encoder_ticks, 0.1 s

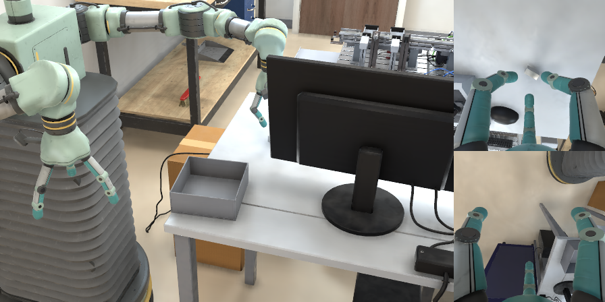R joints 116 73 -96 109 -124 131 104, 402 -417 987, 0 1 -100, 41 91 1, 142, tips 0 -82 147, 71 41 147, -71 41 147. L joints 94 14 -90 46 -122 106 -151, 679 144 900, 9 -5 -99, -86 -52 -6, 46, tips 0 31 146, 26 -16 147, -27 -15 147. Torso joints 267. Camera 962 -1150 1622, -26 81 -53, 95 31 -1
3363,2874,954,3284,632,3542,3231,142,0,-82,147,71,41,147,-71,41,147,3122,2210,1022,2572,664,3252,333,46,0,31,146,26,-16,147,-27,-15,147,267

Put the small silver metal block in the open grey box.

3366,2881,951,3282,626,3548,3223,142,0,-82,147,71,41,147,-71,41,147,3117,2206,1023,2567,663,3246,335,46,0,31,147,27,-16,147,-27,-16,147,267
